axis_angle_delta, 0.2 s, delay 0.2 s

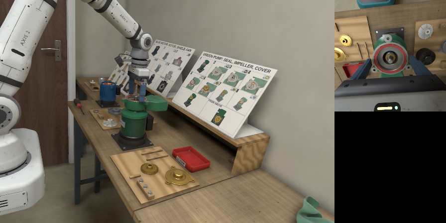R 543 148 999, -1 -1 -100, -1 100 -1, 96. Camera 137 -709 1292, 52 78 -35, 85 -51 14

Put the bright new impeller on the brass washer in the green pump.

position: -0.4 -3.0 2.6
